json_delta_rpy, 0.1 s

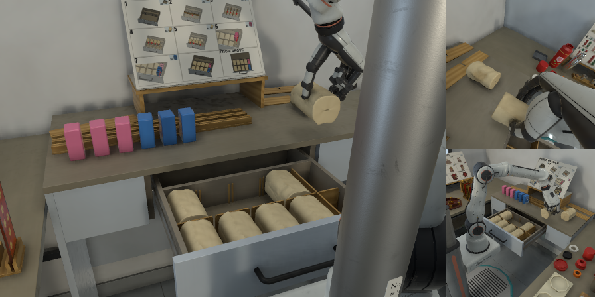R 600 -237 261, 22 22 -95, 1 -98 -22, 58, tips 21 24 176, 34 103 178, 9 103 178, -14 59 84, -30 58 76. Base. Camera -231 335 583, 85 -30 -44, -34 -94 -1

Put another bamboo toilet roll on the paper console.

{"arm": {"position": {"x": 9.6, "y": -19.4, "z": 0.7}, "rotation": {"roll": -0.1, "pitch": -0.2, "yaw": 0.0}, "grip": 0.32}}
